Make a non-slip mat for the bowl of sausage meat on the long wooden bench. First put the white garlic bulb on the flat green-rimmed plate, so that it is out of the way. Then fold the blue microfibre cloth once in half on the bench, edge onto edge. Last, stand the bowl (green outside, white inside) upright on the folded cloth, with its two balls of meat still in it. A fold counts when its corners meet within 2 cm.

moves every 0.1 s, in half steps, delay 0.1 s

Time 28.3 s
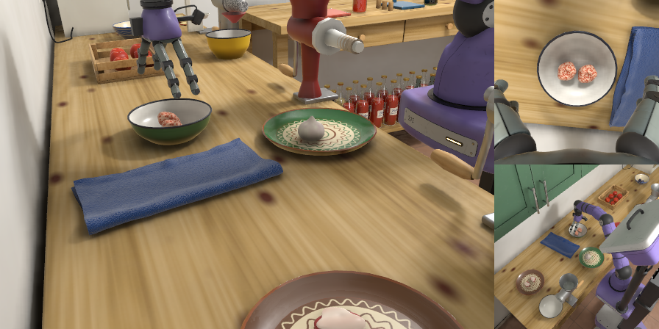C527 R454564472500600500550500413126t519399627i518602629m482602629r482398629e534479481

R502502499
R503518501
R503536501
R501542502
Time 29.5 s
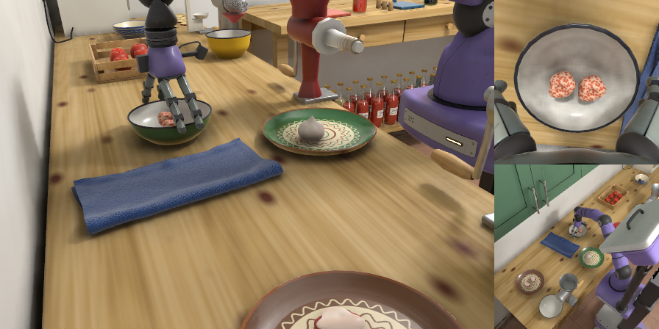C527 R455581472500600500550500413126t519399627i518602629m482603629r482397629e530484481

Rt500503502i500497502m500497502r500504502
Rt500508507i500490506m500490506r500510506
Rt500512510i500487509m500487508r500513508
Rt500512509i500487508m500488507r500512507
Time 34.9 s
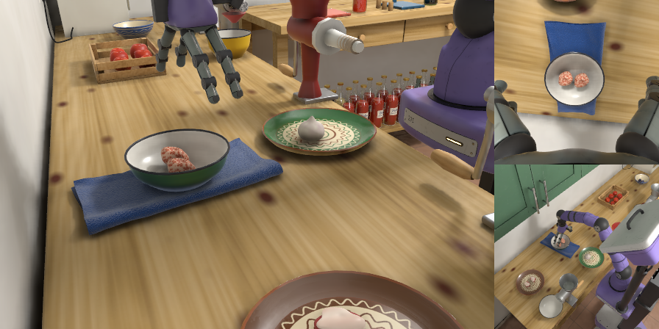C527 R475551425500600500550500413126t519399627i518602629m482602629r482399629e547466461

hold
hold
hold
hold
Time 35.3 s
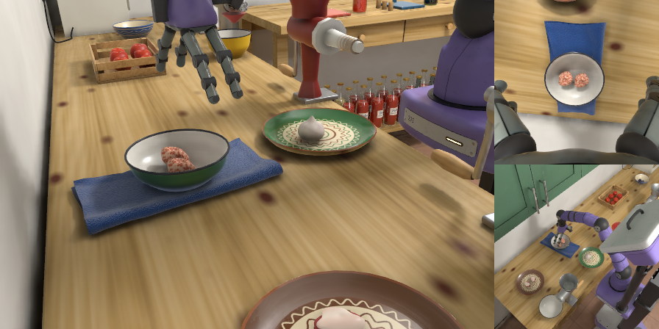C527 R475551425500600500550500413126t519399627i518602629m482602629r482399629e547466461

done
